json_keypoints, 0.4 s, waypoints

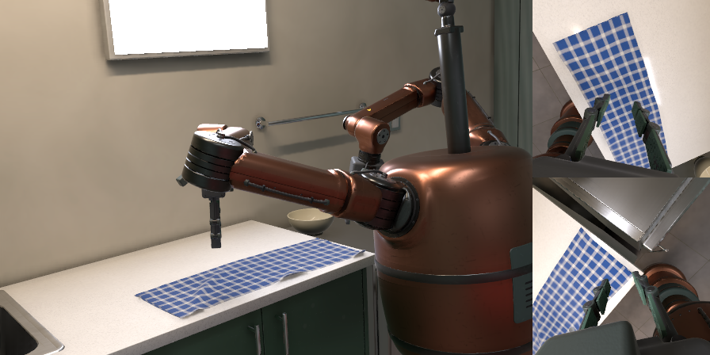R 416 -71 1024, 24 2 -97, -61 -78 -16, 52. L 525 368 1051, 13 -4 -99, 80 -58 13, 51. Camera -757 1188 1494, 77 -61 -19, -63 -78 -7
{"right": {"points": [387.5, -73.8, 1140.1, 437.6, -43.5, 1029.4, 394.3, -99.2, 1017.7]}, "left": {"points": [509.5, 372.8, 1169.8, 553.2, 347.5, 1055.4, 496.4, 388.4, 1046.4]}}

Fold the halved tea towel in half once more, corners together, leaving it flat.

{"right": {"points": [395.1, -49.5, 1124.3, 421.5, -16.6, 1006.8, 412.3, -84.4, 1005.7]}, "left": {"points": [590.9, 219.9, 1168.7, 609.9, 189.5, 1049.2, 575.0, 248.5, 1048.3]}}
